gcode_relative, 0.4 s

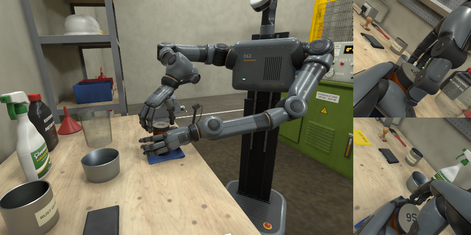R 638 -247 115, -1 0 -100, 92 -40 -1, 78, tips 17 -1 123, 28 94 125, 6 94 125, -17 94 121. L 638 -284 58, 3 -97 -23, -100 -3 0, 96, tips 17 12 122, 29 -105 123, 6 -106 124, -18 -106 121. Camera 1153 131 355, -81 -49 -32, -50 86 -4

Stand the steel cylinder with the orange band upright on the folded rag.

T1 G91 G1 X-0.9 Y-0.5 Z25.0
T2 G91 G1 X-0.1 Y0.1 Z1.5
T2 M100 (thumb) 1.0 -1.3 0.1
